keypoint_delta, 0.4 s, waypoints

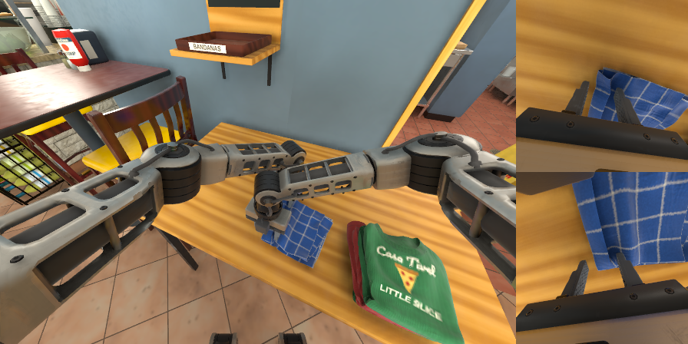R 30 497 242, 4 100 2, 89 -2 -45, 49. L 87 500 356, 0 100 0, 89 0 -45, 44. Base. Head 0 45. Camera 521, 0 71 71, 100 0 0

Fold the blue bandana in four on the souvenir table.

R502512499505500497496500502 L501511499497501502505501498 B500500500
